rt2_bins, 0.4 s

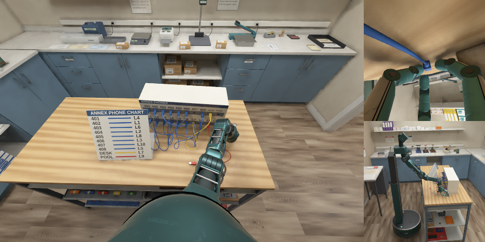R 648 -311 22, 69 -34 -64, 72 42 55, 21, tips 0 -10 153, 26 15 152, -14 8 152. Base. Head 0 50. Camera 107 0 758, 64 0 -77, 0 -100 0

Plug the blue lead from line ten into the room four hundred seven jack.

0 128 128 128 128 128 128 255 128 128 128 115 120 126 128 128 128 128 128 128 128 128
